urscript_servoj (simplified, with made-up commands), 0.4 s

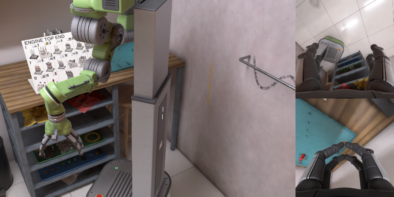R joints 35 6 52 55 32 -127 12, 475 -545 944, 3 -30 -95, 99 -9 5, 1, tips 18 -9 146, 18 8 147, -18 5 145, -18 -6 145. L joints 87 -64 96 74 130 135 -116, 96 468 924, 0 0 -100, 93 37 0, 126, tips 18 74 147, 18 -74 147, -18 -74 147, -18 74 147. Torso joints 735. Base. Camera -506 1272 1782, 26 -80 -54, -95 -32 2
right: servoj([0.6123, 0.1051, 0.9110, 0.9675, 0.5573, -2.2237, 0.2019])
right: rq_move(254)
right: set_thumb([0.018, -0.009, 0.146])
right: set_index([0.018, 0.008, 0.147])
right: set_middle([-0.018, 0.005, 0.145])
right: set_ring([-0.018, -0.006, 0.145])
left: servoj([1.5179, -1.1178, 1.6795, 1.2944, 2.2623, 2.3606, -2.0185])
left: rq_move(0)
left: set_thumb([0.018, 0.074, 0.147])
left: set_index([0.018, -0.074, 0.147])
left: set_middle([-0.018, -0.074, 0.147])
left: set_ring([-0.018, 0.074, 0.147])
set_torso([0.735])
set_base([0.000, 0.000, 0.0000])

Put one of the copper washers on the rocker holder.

right: servoj([0.4178, 0.2999, 0.8620, 0.8859, 0.3902, -2.2041, 0.1325])
right: rq_move(255)
right: set_thumb([0.019, 0.001, 0.142])
right: set_index([0.018, -0.006, 0.140])
right: set_middle([-0.018, -0.006, 0.140])
right: set_ring([-0.018, 0.005, 0.140])
left: servoj([1.5196, -1.1176, 1.6799, 1.2936, 2.2629, 2.3608, -2.0200])
set_base([0.000, 0.000, -0.0003])
